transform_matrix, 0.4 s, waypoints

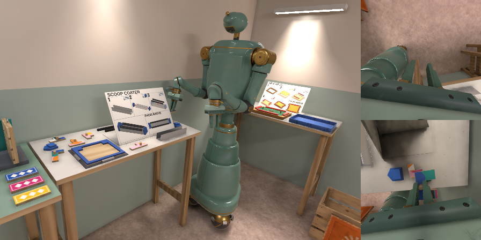R 357 -232 97, 25 6 -97, 26 -97 1, 11. L 360 199 113, 4 17 -98, 97 -25 0, 30. Base. Camera 1242 974 516, -60 -74 -32, -79 61 8
right matrix: 0.931 0.261 0.254 0.357 0.253 -0.965 0.063 -0.232 0.262 0.005 -0.965 0.097; gripper: 0.011
left matrix: 0.250 0.967 0.044 0.360 0.952 -0.254 0.170 0.199 0.176 0.000 -0.984 0.113; gripper: 0.030
base: 0.000 0.000 0.000

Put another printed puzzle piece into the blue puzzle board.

right matrix: 0.931 0.261 0.255 0.357 0.253 -0.965 0.063 -0.232 0.263 0.005 -0.965 0.097; gripper: 0.000
left matrix: 0.254 0.966 0.049 0.360 0.952 -0.259 0.165 0.199 0.172 0.004 -0.985 0.113
base: -0.006 0.015 -0.104
